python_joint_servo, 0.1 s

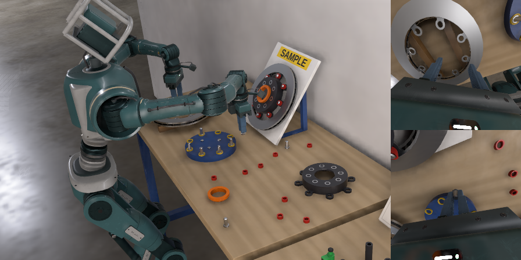R joints 96 26 -103 85 -85 80 -121, 513 -111 80, 1 -1 -100, -2 -100 1, 11. L joints 91 60 -86 129 -87 93 -144, 350 213 127, 1 0 -100, -55 -84 0, 62. Torso joints 377. Base. Camera -75 -1711 968, 22 86 -45, 94 -30 -13
right.servo_j([1.669, 0.462, -1.791, 1.486, -1.479, 1.403, -2.117])
right.gripper.move(0.011)
left.servo_j([1.585, 1.040, -1.503, 2.247, -1.521, 1.627, -2.512])
left.gripper.move(0.062)
torso.move(0.377)
base.move(0.000, 0.000, 0.000)

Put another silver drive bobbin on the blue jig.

right.servo_j([1.680, 0.390, -1.784, 1.537, -1.464, 1.409, -2.080])
right.gripper.move(0.007)
left.servo_j([1.587, 1.041, -1.501, 2.247, -1.518, 1.628, -2.512])
torso.move(0.376)
